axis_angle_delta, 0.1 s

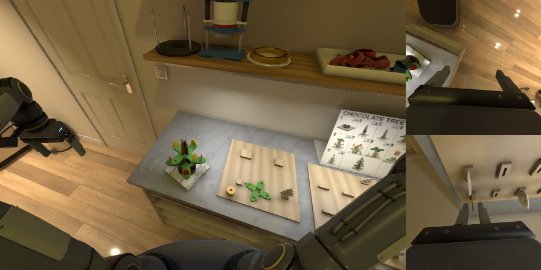R 107 -751 912, -21 -53 -82, 93 -37 0, 22. L 400 463 1163, 0 0 -100, 0 100 0, 110. Base. Camera 53 -3 1586, 70 -2 -71, -3 -100 0

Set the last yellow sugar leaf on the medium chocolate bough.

right position: 0.0 -0.1 -0.4
left position: 0.0 0.0 0.0
base: 0.0 0.0 0.0
